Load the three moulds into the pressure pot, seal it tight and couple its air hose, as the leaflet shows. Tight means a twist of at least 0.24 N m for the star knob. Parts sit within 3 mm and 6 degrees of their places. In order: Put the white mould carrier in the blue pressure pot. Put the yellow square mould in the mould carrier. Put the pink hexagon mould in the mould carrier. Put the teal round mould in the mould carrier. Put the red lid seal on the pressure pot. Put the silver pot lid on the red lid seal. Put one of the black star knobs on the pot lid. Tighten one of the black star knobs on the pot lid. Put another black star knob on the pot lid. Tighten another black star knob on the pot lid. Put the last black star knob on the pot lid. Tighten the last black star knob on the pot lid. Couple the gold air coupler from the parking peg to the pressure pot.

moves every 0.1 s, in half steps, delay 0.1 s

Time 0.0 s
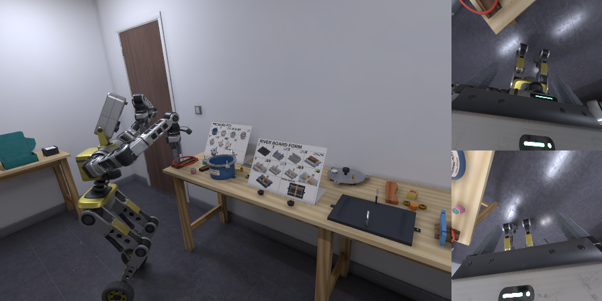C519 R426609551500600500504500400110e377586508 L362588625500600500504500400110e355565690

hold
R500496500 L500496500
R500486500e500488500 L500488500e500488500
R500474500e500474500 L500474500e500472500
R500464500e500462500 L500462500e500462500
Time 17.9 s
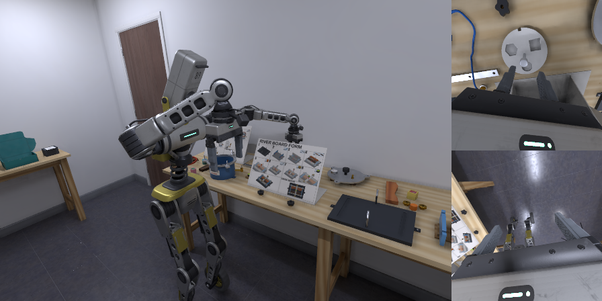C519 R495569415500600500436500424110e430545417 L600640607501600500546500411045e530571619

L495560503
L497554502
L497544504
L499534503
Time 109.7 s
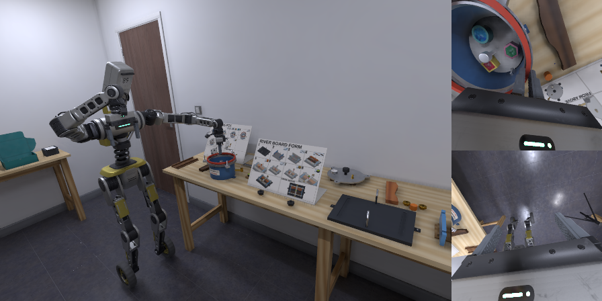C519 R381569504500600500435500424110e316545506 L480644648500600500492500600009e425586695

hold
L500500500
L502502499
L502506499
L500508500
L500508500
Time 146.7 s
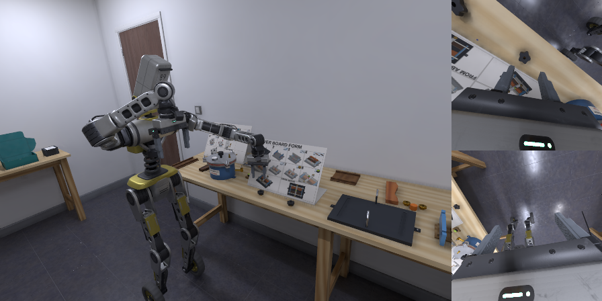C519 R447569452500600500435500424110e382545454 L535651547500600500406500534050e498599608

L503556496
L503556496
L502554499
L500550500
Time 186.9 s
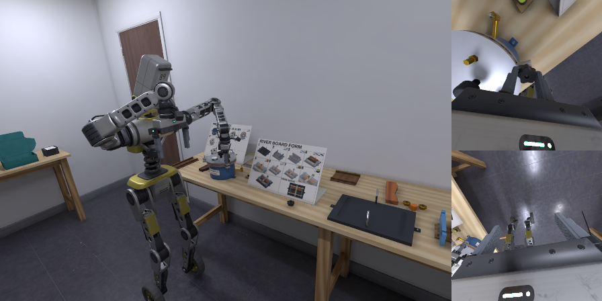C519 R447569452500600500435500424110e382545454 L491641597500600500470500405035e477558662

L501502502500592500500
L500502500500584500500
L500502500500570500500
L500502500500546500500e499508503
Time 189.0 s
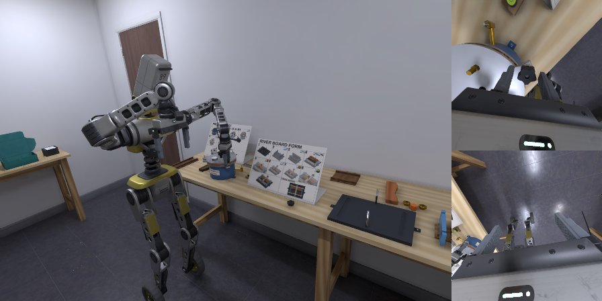C519 R447569452500600500435500424110e382545454 L492642597500600500488500401051e477558662

L499500498500396500500
L501500497500396500500
L500500500500396500500
L500500500500396500500
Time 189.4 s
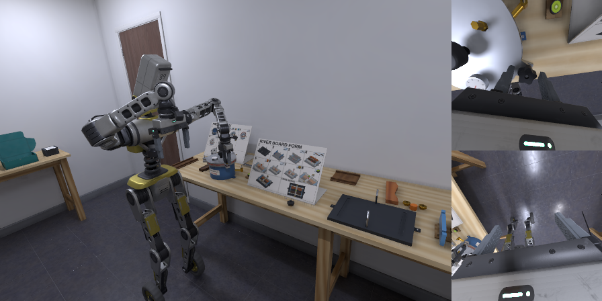C519 R447569452500600500435500424110e382545454 L492642597500600500562500421051e477559662

L498500501500396500500
L498500501500396500500
L500500500500396500500
L500500500500396500500
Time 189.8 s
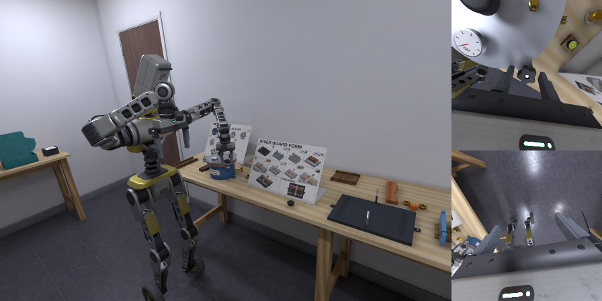C519 R447569452500600500435500424110e382545454 L492641597500600500599500488051e477559662

L500500500500396500500
L500500500500396500500
L500500500500396500500
L500500500500398500500
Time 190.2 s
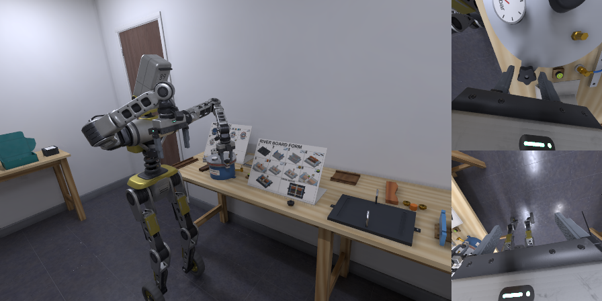C519 R447569452500600500435500424110e382545454 L492642597500600500578500562051e477559662

L500500500500398500500
L500500500500396500500
L500500500502396499500
L500500500502396499500
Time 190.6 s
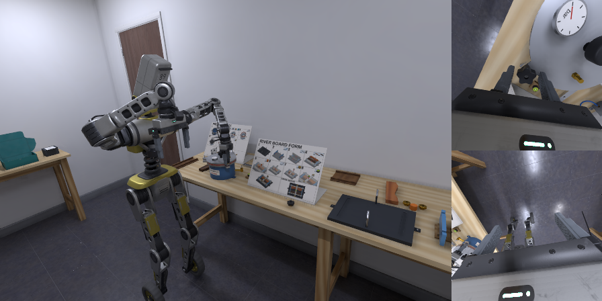C519 R447569452500600500435500424110e382545454 L492642597500600500512500599051e477559662

L500500500500396500500e497508504
L500500500500396500500
L500500500500396500500
L500502500500396500500
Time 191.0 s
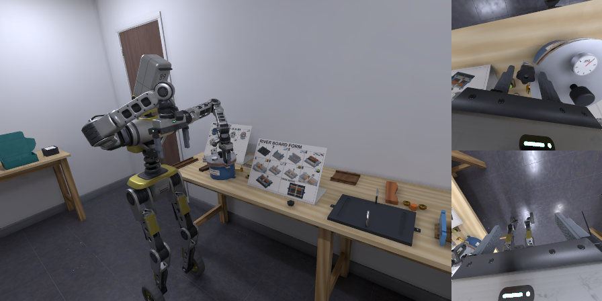C519 R447568452500600500435500424110e382545454 L492641597500600500446500584051e477560663

L500500500500398500500
L500500500500410500500
L500500500500426500500
L500500500500456500500
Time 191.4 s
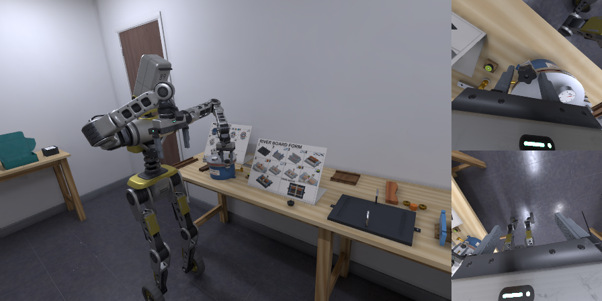C519 R447569452500600500435500424110e382545454 L492642597500600500403500523051e477560663

hold
hold
hold
L500500500500500500460
L500500500500500500460
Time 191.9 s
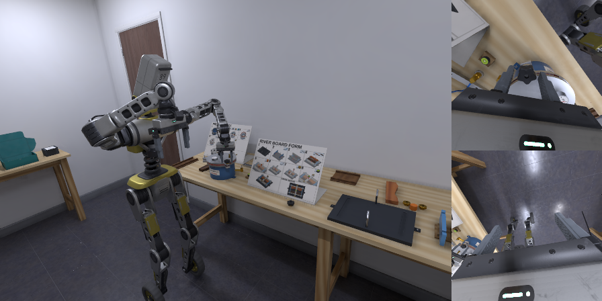C519 R447569452500600500435500424110e382545454 L492642597500600500401500516051e477560663

L500500500500500500460
L500500500500500500490
L500500500500500500490
L500500500500500500490
L500500500500514500500
L500500500500536500500
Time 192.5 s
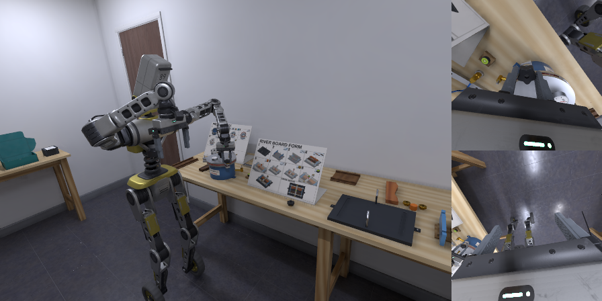C519 R447569452500600500435500424110e382545454 L492642597500600500402500517035e477560663

L500500500500560500500
L500500500500582500500
L499500498500592500500
L497500499500596500500
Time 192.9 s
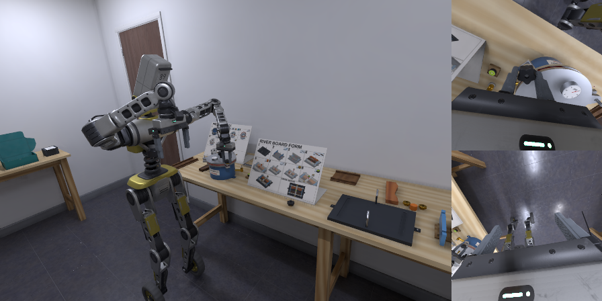C519 R447569452500600500435500424110e382545454 L492642597500600500422500563035e477560663

L498500501500596500500
L498500501500596500500
L498500501500596500500
L497500502500596500500
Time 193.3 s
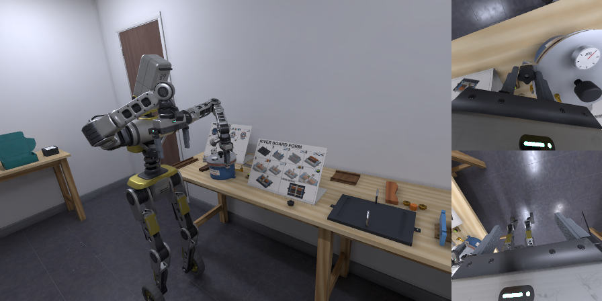C519 R447569452500600500435500424110e382545454 L492642597500600500474500597035e477559662

L497500502500588500500
L497498502500572500500
L497498502500548500500
L497498502500522500500
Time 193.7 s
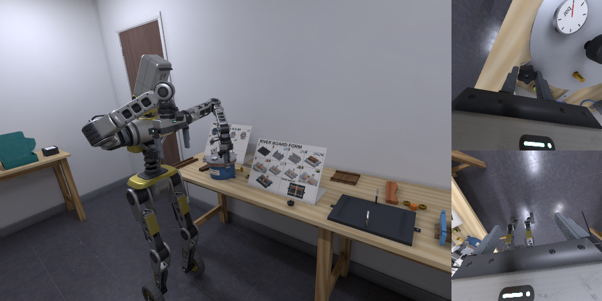C519 R447569452500600500435500424110e382545454 L492642597500600500541500591035e477559662

hold
hold
L497498502500524500500
L497498502500550500500
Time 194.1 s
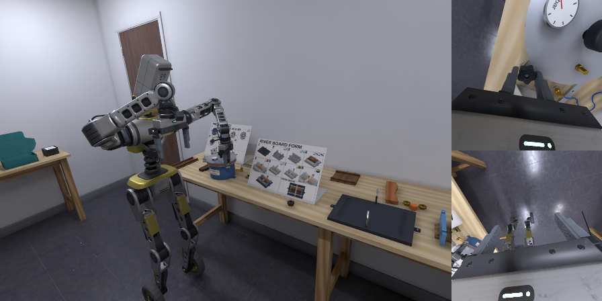C519 R447569452500600500435500424110e382545454 L492642597500600500547500588035e477559662

L497498502500572500500
L497498502500588500500
L497498502500594500500
L497498504500596500500
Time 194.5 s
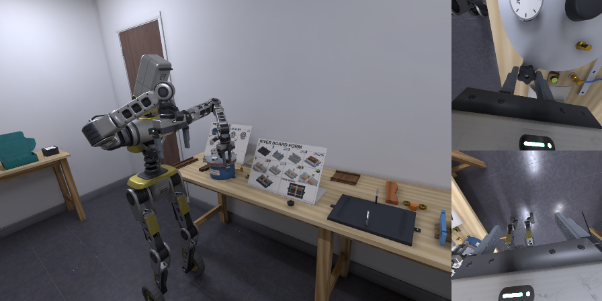C519 R447569452500600500435500424110e382545454 L492642597500600500588500547035e477559662

L499500503500596500500
L499500503502596499500e498506501
L499500503502596499500
L499500503500594500500
